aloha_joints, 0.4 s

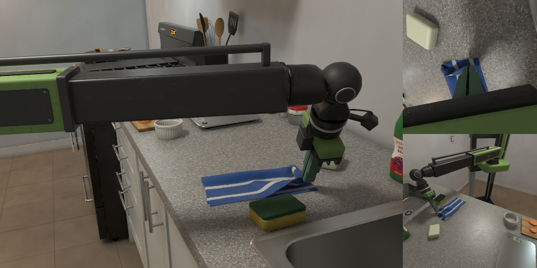R joints 62 335 26 -93 -5, 548 -690 38, 37 25 -89, -74 -50 -45, 2. Torso joints 677. Camera -285 -849 435, 84 42 -33, 43 -90 -5
[1.079, 0.335, 0.461, -1.619, -0.093, 0.02, 0.677]

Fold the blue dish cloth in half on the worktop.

[1.037, 0.334, 0.295, -1.587, -0.060, 0.04, 0.678]
